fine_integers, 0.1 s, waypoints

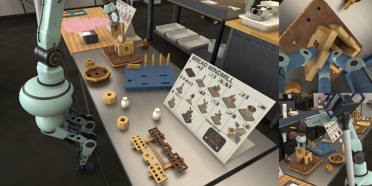R 408 290 228, 29 -4 -96, 41 -90 16, 7, tips 0 -22 146, 6 2 147, -6 1 147. Base. Camera 229 -1127 690, 19 77 -61, 97 -24 0
40829,29025,22796,29298,6773,4263,690,0,-2221,14638,610,163,14744,-571,112,14727,0,0,0

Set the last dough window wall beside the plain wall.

43257,28546,15599,29531,4799,4308,0,0,-1770,14471,-250,-151,14294,229,-124,14258,-19,13,2
